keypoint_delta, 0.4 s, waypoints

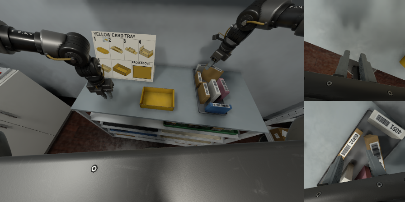R 366 425 528, -13 98 13, 74 1 67, 50. L -253 482 330, 0 100 0, 100 0 8, 22. Base. Head -3 58. Camera 579, 0 85 53, 100 0 0

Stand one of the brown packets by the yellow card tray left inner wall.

R554507517499500498491499507 L500500500 B500500500
